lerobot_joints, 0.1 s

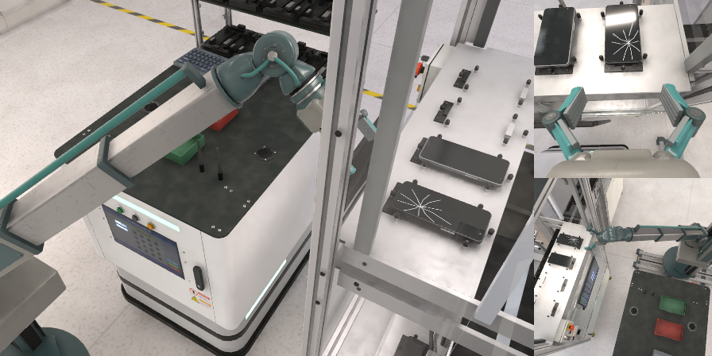R joints -40 124 245 233 -29 -82 -148, 824 499 399, 77 0 -64, 0 -100 0, 96. Torso joints 384. Base. Camera 1005 -107 954, -37 60 -71, 85 52 -1
{"j1.pos": -39.7, "j2.pos": 123.7, "j3.pos": 245.3, "j4.pos": 232.7, "j5.pos": -29.5, "j6.pos": -82.2, "j7.pos": -147.7, "grip.pos": 100, "t1.pos": 384.3, "forward.pos": 0.0, "left.pos": 0.0, "turn_left.pos": 0.0}

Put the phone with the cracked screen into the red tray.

{"j1.pos": -39.7, "j2.pos": 123.7, "j3.pos": 245.2, "j4.pos": 232.6, "j5.pos": -29.5, "j6.pos": -82.3, "j7.pos": -147.7, "grip.pos": 100, "t1.pos": 384.3, "forward.pos": 48.9, "left.pos": 0.0, "turn_left.pos": 0.0}
